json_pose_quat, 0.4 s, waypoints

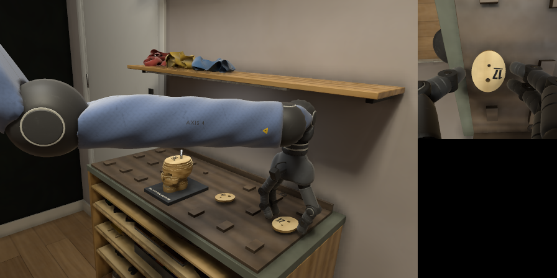R 810 -775 45, 2 0 -100, 35 94 0, 69, tips 0 -47 177, 15 45 178, -15 45 178. Base. Camera 121 -930 441, 83 48 -28, 50 -86 4
{"arm": {"position": [0.810, -0.775, 0.045], "rotation": [0.009, 0.178, 0.984, -0.001], "gripper": 0.069, "thumb": [0.000, -0.047, 0.177], "index": [0.015, 0.045, 0.178], "middle": [-0.015, 0.045, 0.178]}, "base": [0.000, 0.000, 0.000]}

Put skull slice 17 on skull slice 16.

{"arm": {"position": [0.809, -0.775, 0.037], "rotation": [0.009, 0.181, 0.984, -0.001], "thumb": [0.000, -0.046, 0.177]}}
